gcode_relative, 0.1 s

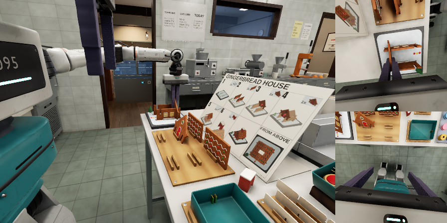R 303 36 1173, 0 0 -100, 0 -100 0, 128. L 552 479 944, 0 0 -100, -99 -13 0, 6. Camera 382 -320 1193, 15 93 -33, 99 -16 2

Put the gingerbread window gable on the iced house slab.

T2 G91 G1 X0.0 Y0.0 Z0.0 A0.0 B0.0 C0.0 S23.8
